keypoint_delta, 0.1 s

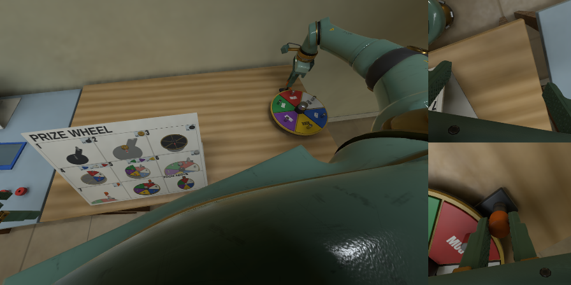R 361 499 555, 0 100 0, 26 0 97, 23. L -548 441 15, 0 100 0, -91 0 41, 110. Base. Camera 567, 0 90 43, 100 0 0

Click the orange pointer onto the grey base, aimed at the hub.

R500500500496501487504501514 L500500500 B500500500
